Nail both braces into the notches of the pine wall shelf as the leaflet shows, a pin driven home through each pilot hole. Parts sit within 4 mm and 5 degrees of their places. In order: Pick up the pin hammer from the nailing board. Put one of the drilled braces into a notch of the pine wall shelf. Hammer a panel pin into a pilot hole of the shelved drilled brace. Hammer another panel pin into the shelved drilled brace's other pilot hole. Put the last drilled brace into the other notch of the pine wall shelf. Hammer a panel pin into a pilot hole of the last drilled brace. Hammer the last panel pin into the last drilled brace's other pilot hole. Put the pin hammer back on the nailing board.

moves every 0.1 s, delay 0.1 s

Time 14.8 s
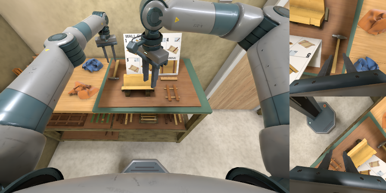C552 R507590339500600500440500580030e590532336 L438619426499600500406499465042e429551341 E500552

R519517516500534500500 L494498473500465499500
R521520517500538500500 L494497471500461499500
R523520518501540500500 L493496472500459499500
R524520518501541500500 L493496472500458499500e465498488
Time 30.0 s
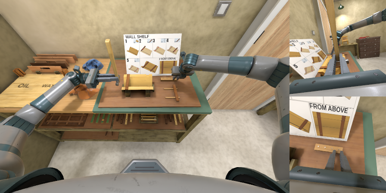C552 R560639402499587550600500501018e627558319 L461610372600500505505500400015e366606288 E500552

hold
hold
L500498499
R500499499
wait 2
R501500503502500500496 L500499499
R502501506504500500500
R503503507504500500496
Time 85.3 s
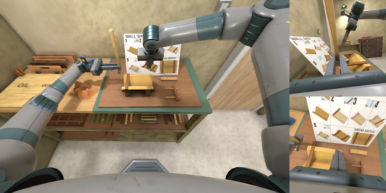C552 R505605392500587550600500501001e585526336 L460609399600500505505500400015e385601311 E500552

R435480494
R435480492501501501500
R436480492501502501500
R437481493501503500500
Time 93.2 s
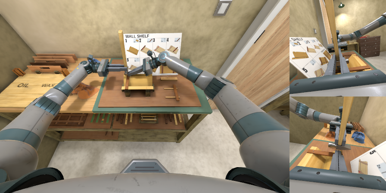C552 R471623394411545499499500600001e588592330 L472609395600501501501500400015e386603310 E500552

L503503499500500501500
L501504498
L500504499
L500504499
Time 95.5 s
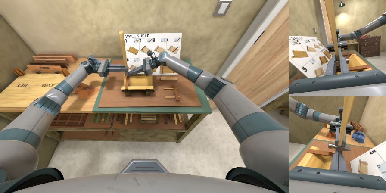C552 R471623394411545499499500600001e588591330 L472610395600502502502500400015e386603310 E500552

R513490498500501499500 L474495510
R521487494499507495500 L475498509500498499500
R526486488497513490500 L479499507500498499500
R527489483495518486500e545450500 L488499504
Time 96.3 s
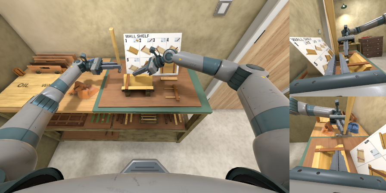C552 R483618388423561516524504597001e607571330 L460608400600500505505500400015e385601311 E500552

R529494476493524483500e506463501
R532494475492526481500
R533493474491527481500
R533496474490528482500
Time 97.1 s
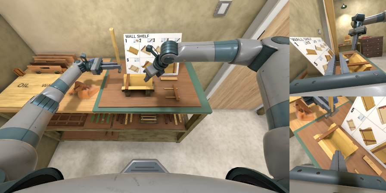C552 R504617372469589533576503565001e608549332 L461608400600500505505500400015e386601312 E500552

R530522473481528492500 Le502499503
R529522473481528491500
R529521472481528491500
R527523472482527492500 L501499498
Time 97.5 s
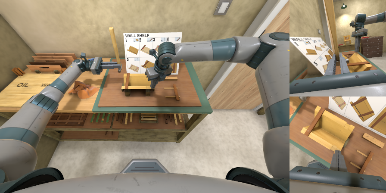C552 R514624364487597520593505535001e605547332 L461607400600500505505500400015e385600311 E500552

R524526475484524493500
R519531480488519494500
R512536487492511496500
R505536494
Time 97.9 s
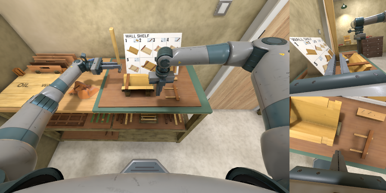C552 R522633355499600503600501506001e604551333 L461608400600500505505500400015e385600311 E500552

R501530499
R501520501500501500517
R501510501
hold
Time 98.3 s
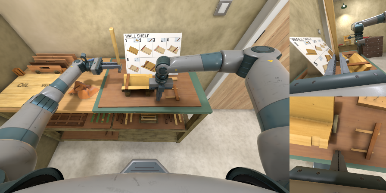C552 R523644354501600499600499502002e603558333 L461608400600500505505500400015e385600311 E500552

hold
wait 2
R500497498
R500491496
R501484494
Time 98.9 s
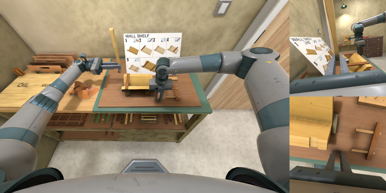C552 R524645354501600500600499501018e603559333 L461608400600500505505500400015e385600311 E500552

R501480493
R501481493
hold
hold
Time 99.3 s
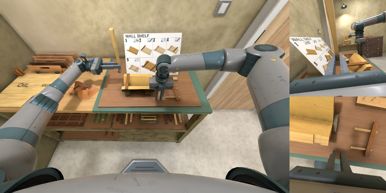C552 R524640353501600500600499501018e604556333 L461608400600500505505500400015e385600312 E500552

hold
R500490499500492500500
R500481499500483501500
R499466499501468501500
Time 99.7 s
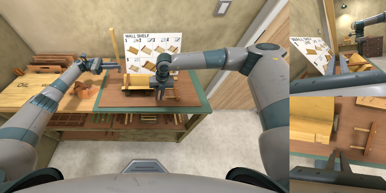C552 R524638352501600500600499503018e604555333 L461608400600500505505500400015e385600311 E500552

R500460500501458501500e502474499
R501465502501450501500
R504477504500447500500
R505489505500446500500
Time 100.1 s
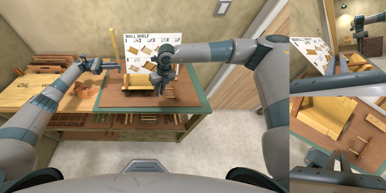C552 R523627353500600501589500545018e605547333 L461608400600500505505500400015e385600312 E500552

R506493508500446500500
R506495508500446500500
R505495508501446500500e502498499
R504497507501445500500e499497500
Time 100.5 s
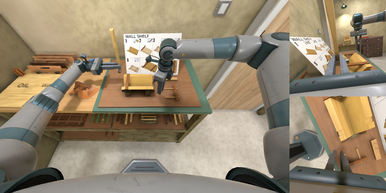C552 R525624355499600501545500589018e607546332 L461609400600500505505500400015e385600311 E500552

R502498507501445500497
R501501506501446499509
R500503506501446500500
R499504505501446500500
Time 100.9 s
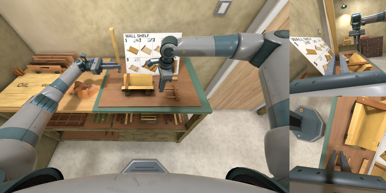C552 R526623358499600501482499598017e607545332 L461608400600500505505500400015e385600312 E500552

R499504505500446500497
R499503505501446499509
R499503505501446499500e494503503
R498504505501445500497e496502502
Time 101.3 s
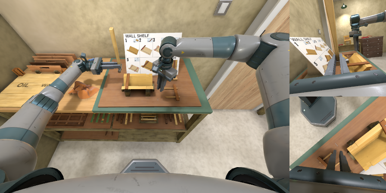C552 R525624360499600501427499568016e606547332 L461608400600500505505500400015e385600311 E500552

R498505505500447500500
R498512503500457500500
R498520502500469500500
R498530501501482500500
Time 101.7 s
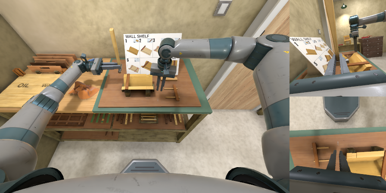C552 R524627362499600500401499514013e605548333 L461609400600500505505500400015e385600311 E500552

R499535501
R499534499501498500505
R499530499
R499519498
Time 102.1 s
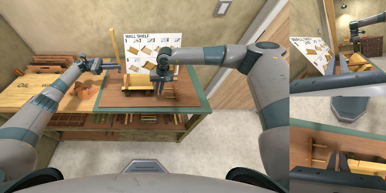C552 R524638363499600500400499498013e603555333 L461608400600500505505500400015e385600311 E500552

R500509499500500500497
hold
hold
hold
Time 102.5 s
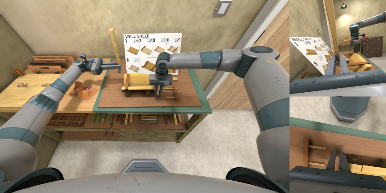C552 R523643363499600500400499498015e602558334 L461608400600500505505500400015e385600311 E500552

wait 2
R500501496500500500497
R500503494500500500495
R501506492
R501506493
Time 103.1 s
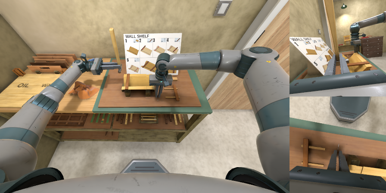C552 R523644362499600500400499498009e602558334 L461608400600500505505500400015e385600311 E500552

R501506495
R501504497500500499500
R501503499
hold
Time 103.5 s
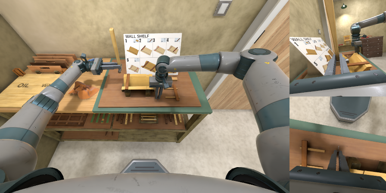C552 R523646360499600500400499498009e603560333 L461608400600500505505500400015e385600311 E500552

hold
hold
R501500499500500501497
hold
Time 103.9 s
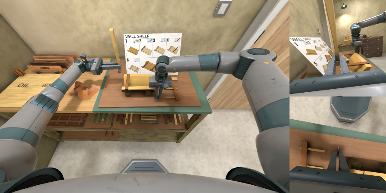C552 R523646361500600500400500498007e602560334 L461608400600500505505500400015e385600312 E500552

R501500499500500500497
hold
hold
hold
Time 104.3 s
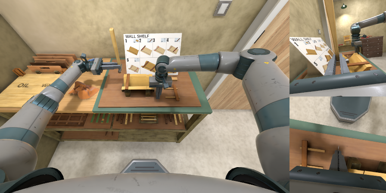C552 R523646361500600500400500498002e602560334 L461608400600500505505500400015e385600312 E500552

hold
R500500499500500501504
hold
hold
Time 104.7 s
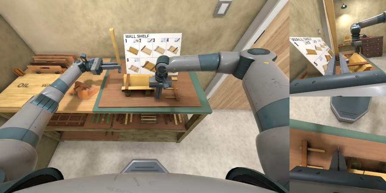C552 R523646361500600500400500498002e602560334 L461608400600500505505500400015e385600312 E500552

hold
hold
R501491499 L503494492
R501479498 L506490483
R500459498e501476501 L511482469500501500500
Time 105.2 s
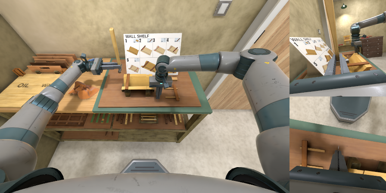C552 R523645360499600500400499498002e602560333 L461608399600500505505500400015e385600311 E500552

R499444497e501466502 L514475457500502499500
R499433498 L516470449500503499500
R498430499 L516470448
R497433501499504501500 L514474456
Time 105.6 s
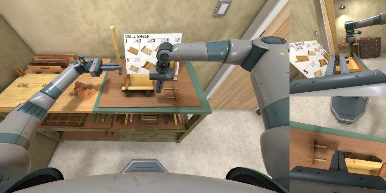C552 R523627360499600500400499498002e604550333 L466601385600501503503500400015e376602302 E500552

R493441502497509502500 L511481467500502499500
R486460504495517504500 L506489481
R479480505493524506500 L503494491
R476495507492528507500
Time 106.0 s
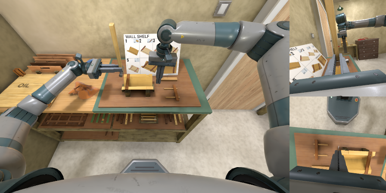C552 R520609362496600497401496511002e603539334 L469595375600500502502500400015e369601296 E500552

R474500507492529508500e489508505
R475500507493529508500e491508504
R474500506493529508500e491508504
R474499506493529508500e491508504
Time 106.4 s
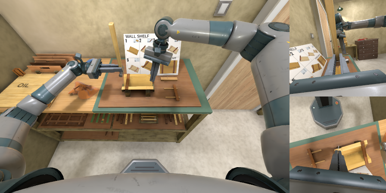C552 R511608364485598491411491544002e599541335 L469595375600500501501500400015e369601295 E500552

R473499507492529508500
R473500508493529508500
R473500508493529508500
R474499508493529508500
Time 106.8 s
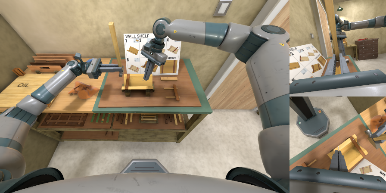C552 R501608367473596489432489573002e596543336 L469594375600500502502500400015e369601295 E500552

R474498508492530509500
R475499507492530509500
R475499507493529508500
R475500508493529508500
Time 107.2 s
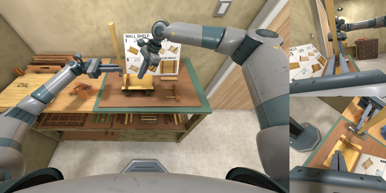C552 R492608370461592492462492592002e595546337 L469594375600500502502500400015e369601295 E500552

R476500509493527508500
R479500508494523507500
R485499506496517505500
R491498503498511503500
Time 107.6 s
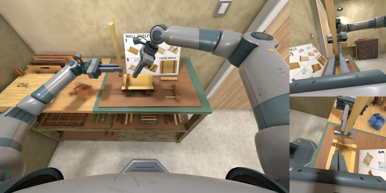C552 R484609373452588498492498600002e594548337 L469594375600500502502500400015e369601295 E500552

hold
hold
R501499499
hold
hold
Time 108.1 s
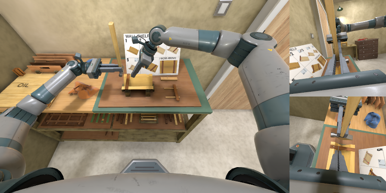C552 R482609374450587500499500600002e593548337 L469594375600500502502500400015e369601295 E500552

hold
R496499499
R490499500
R485499501500499500500
R484498501
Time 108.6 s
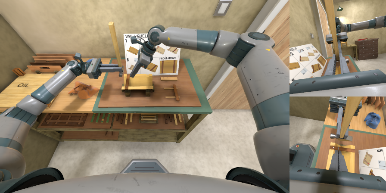C552 R480609374450587500499500600002e592548338 L469594375600500501501500400015e368601295 E500552

R486497500
R489495499e488498503
R494493499e492496502
R498491500e495496501
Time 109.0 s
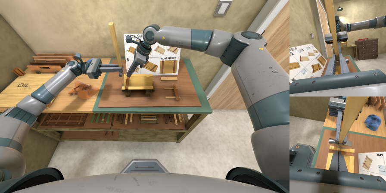C552 R475608374450587499498500600002e587549339 L469595375600500502502500400015e369601295 E500552

R500491499e496497501
R501491499e499498500
R500490499500500502500e500498500
R501492499500500503500
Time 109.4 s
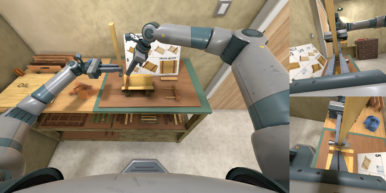C552 R475606375450587500498500600002e586547339 L469595375600500502502500400015e369601295 E500552

R501494499499500506500
R501495499499500508500
R500496499500500510500
R500496499500500511500
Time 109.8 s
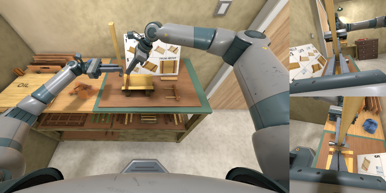C552 R475604375445583499498500600002e588547339 L469594375600500502502500400015e369601295 E500552

R500495499500500512500
R500496499500500512500
R499496499500500513500
R499496499500500513500
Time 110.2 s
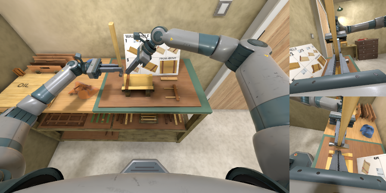C552 R474603375434575499499500600002e594554337 L469594375600500502502500400015e369601295 E500552

R499496498500500513500
R498495499500500512500
R498496498499500512500
R498496499499500512500
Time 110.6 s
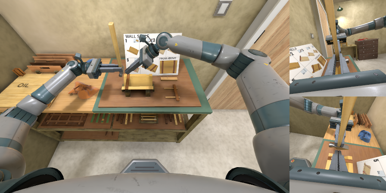C552 R473602375424565499498500600002e599561335 L469594375600500501501500400015e369601295 E500552

R498497499500500512500
R498497499500500512500
R498497499500500510500
R499498498500500508500
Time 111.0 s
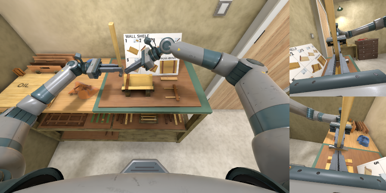C552 R473601375416554498498500600002e602569332 L469594375600500502502500400015e369601295 E500552

hold
hold
R503499498500500501500
R506498499500500501500
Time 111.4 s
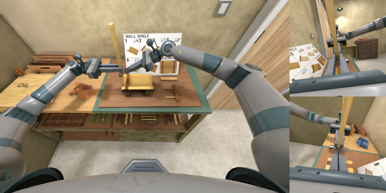C552 R472601375413550498498500600002e603574331 L469594375600500501501500400015e369601295 E500552

R510498499
R511498499500500502500
R511499498
R509499498
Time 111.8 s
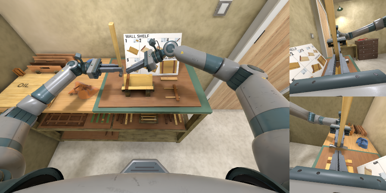C552 R475601375413549499499500600002e605575330 L469594375600500501501500400015e369601295 E500552

R506499498
hold
hold
hold
R502498497499504498500
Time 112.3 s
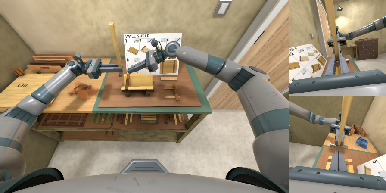C552 R477601375412548498498500600002e607576329 L469594375600500501501500400015e369601295 E500552

R502496495498509495500
R502494492496515491500e510457504
R503491489495519488500e508438506
R504491487494521487500e501431507
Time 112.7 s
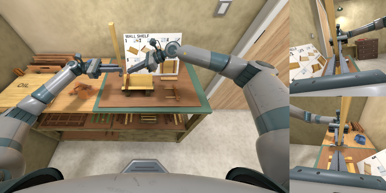C552 R477600373416554507510503599002e609569329 L469594375600500501501500400015e368601295 E500552

R505490485494522486500e495442506 Le502500502
R505491485494522486500e486454507
R506491484493525484500e481459508
R506489483493527484500
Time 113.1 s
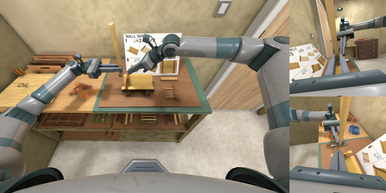C552 R478597369429567522535506593002e609549331 L469594375600500501501500400015e369601295 E500552

R507488481492528483500
R507486481493529483500
R505484482493530484500
R500481485494531487500
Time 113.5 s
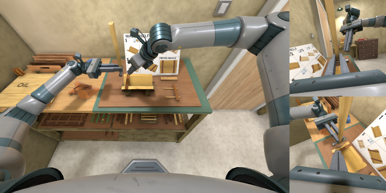C552 R480593363453581535565504576002e599534334 L469594375600500501501500400015e368601295 E500552

R492476491495532492500e442459505
R485472497497533496500e440462502
R481468500499534498500e439464499
R479468501500534499500e439469496
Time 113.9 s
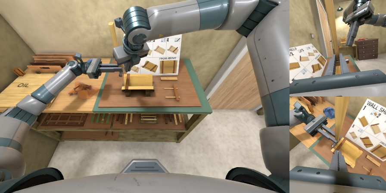C552 R477585361477587544588500547002e580520336 L469594375600500501501500400015e369601295 E500552

R479467501500534500500e439471493
R479468502500534500500
R476471502501531500500
R470478503501526500500
